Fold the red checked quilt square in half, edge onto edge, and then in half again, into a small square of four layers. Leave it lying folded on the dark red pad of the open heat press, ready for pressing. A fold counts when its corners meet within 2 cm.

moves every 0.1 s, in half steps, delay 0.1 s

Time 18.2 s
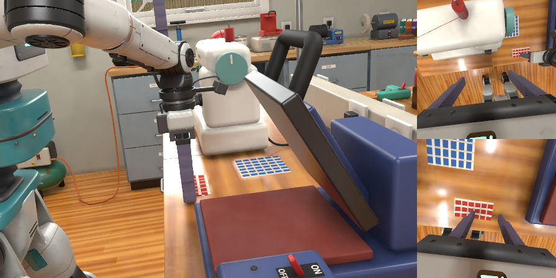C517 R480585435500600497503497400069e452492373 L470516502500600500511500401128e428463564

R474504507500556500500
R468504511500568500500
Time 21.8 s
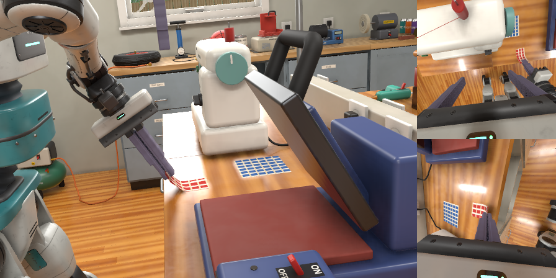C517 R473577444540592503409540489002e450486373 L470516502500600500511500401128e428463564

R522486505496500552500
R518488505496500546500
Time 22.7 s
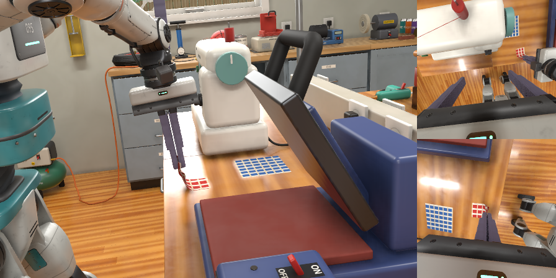C517 R477574445509600501401509489002e451483376 L470517502500600500511500401128e428462564

R520512503495492534500
R526514507495492542500
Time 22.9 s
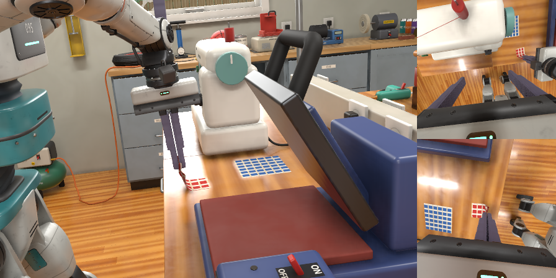C517 R479575445496600499401496486002e454486380 L470516502500600500511500401128e428462564

R524514507492490544500
R518518505493490538500
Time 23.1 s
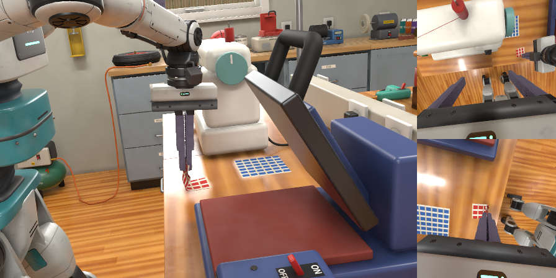C517 R481576446483598497403482484002e458490388 L470517502500600500511500401128e428462564

R514522502495492530500
R512520502495494522500
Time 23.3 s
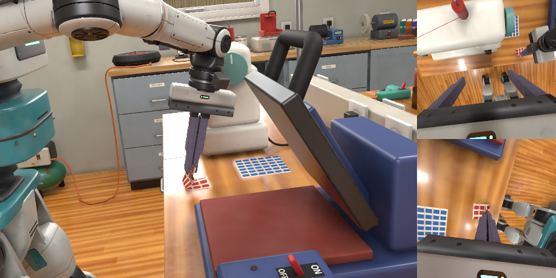C517 R482578447469595494407468481002e460495395 L470516502500600500511500401128e428462564

R510518502495496518512
R508512500
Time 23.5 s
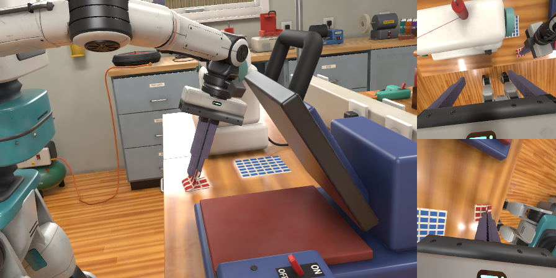C517 R484580447461592492411460480002e461499401 L470516502500600500511500401128e428462564

hold
hold
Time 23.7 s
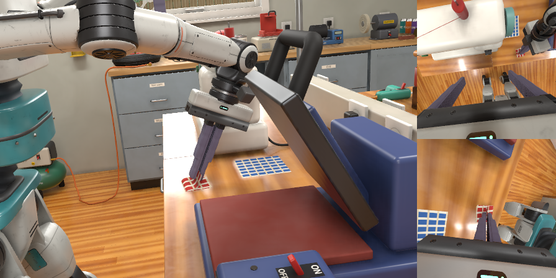C517 R484582447459591491412458480014e461500402 L470517502500600500511500401128e428462564

R502498500500500498503
R506492502500500494500
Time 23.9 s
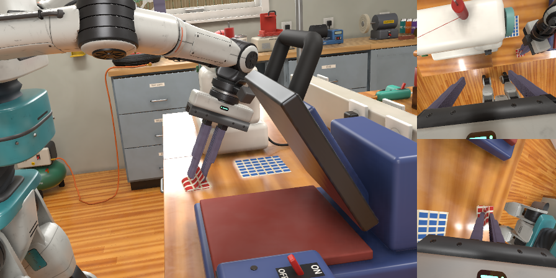C517 R484581447459591491412458480017e461499401 L470516502500600500511500401128e428462564

R512484502502500486503
R514478502505500480500
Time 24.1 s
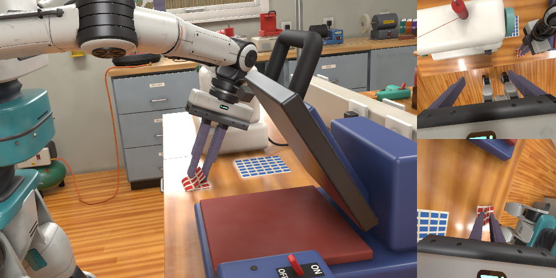C517 R485580447462592491410461479020e461497399 L470517502500600500511500401128e428462564

R508478500505500478516
R490482496507500474500
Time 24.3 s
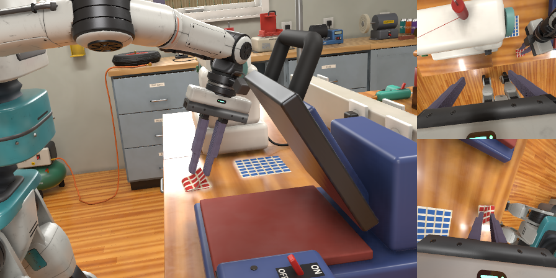C517 R487577447472596493407471478036e460494395 L470516502500600500511500401128e428462564

R472486489507500468514
R462490487507500468500e470460429
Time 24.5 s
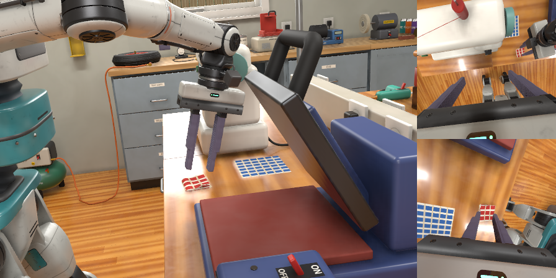C517 R485576447481598495405480478046e457489387 L470517502500600500511500401128e428462564

R462494489507500474500e472468443
R476498495504500486500
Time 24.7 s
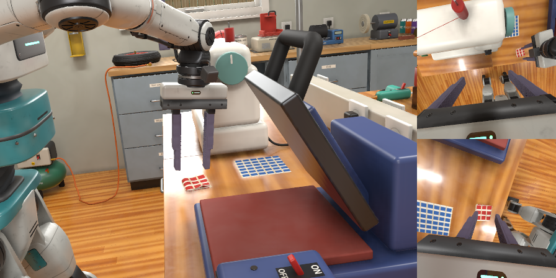C517 R481575445493600498403493478050e454486380 L470517502500600500511500401128e428463564

hold
hold
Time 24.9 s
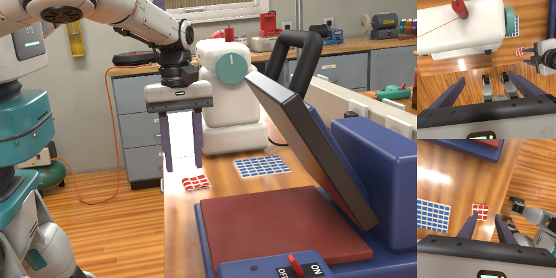C517 R479575445498600499403497478050e453485379 L470516502500600500511500401128e428463564

hold
R494526504500496502500
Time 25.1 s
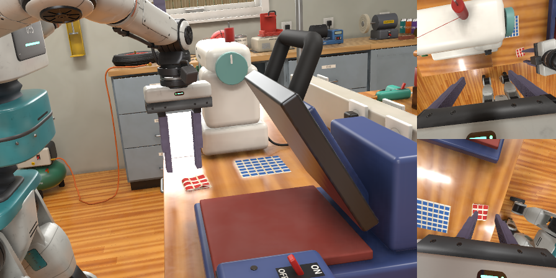C517 R479575445497600499403497478050e453485379 L470517502500600500511500401128e428463564

R492548506500494500500
R496548504
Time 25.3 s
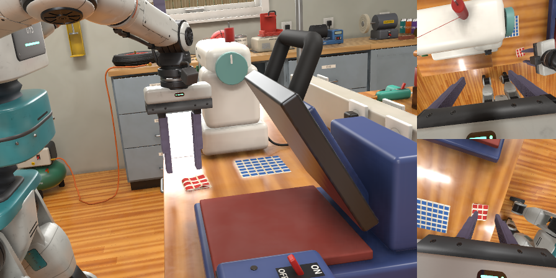C517 R478579445497600499403496476050e454488380 L470516502500600500511500401128e428463564

R500536500
R500520500
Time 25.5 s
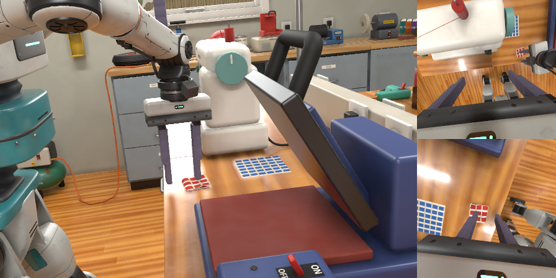C517 R478584446497600499403497475050e455490381 L470517502500600500511500401128e428463564

R498506500
R482506497500504502500
